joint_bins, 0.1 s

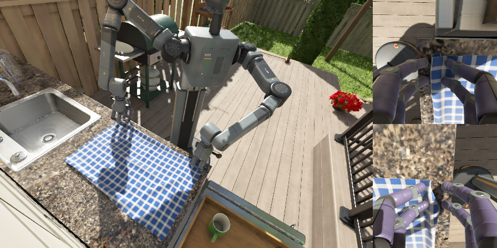R joints 44 139 -107 127 -86 33 25, 119 -530 21, 0 0 -100, -71 71 0, 32, tips 22 -28 175, 22 23 175, -22 24 175, -22 -24 175. L joints 80 11 -102 78 -97 75 24, 524 -126 21, 0 0 -100, 70 -71 0, 32, tips 22 28 175, 22 -23 175, -22 -22 175, -22 23 175. Torso joints 772. Camera 1010 -460 864, -66 28 -69, 26 96 14

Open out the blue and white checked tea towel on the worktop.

129 130 133 127 135 134 123 67 128 126 129 128 135 129 128 133 129 128 123 128 130 126 130 127 129 129 128 68 128 130 129 128 122 128 128 122 128 128 134 129 128
